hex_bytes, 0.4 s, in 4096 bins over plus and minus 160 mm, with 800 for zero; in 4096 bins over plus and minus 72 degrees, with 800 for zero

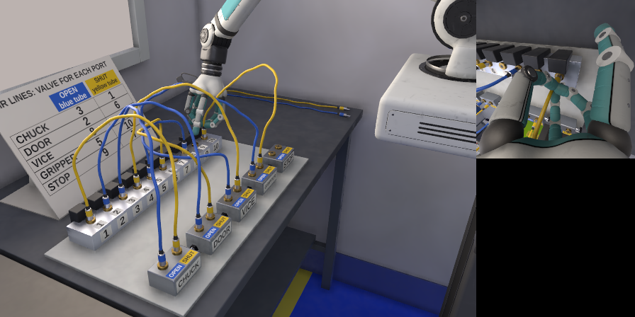R -103 501 1123, -16 95 -27, 97 20 12, 0, tips 0 -7 132, 89 -29 145, 4 3 131, -7 8 133, -89 -29 145. Base. Camera 1442, 0 47 88, 100 1 0

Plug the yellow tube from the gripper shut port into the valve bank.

7EE7D3766800800800FFF800800800800800800800800800800800800800800800800800800
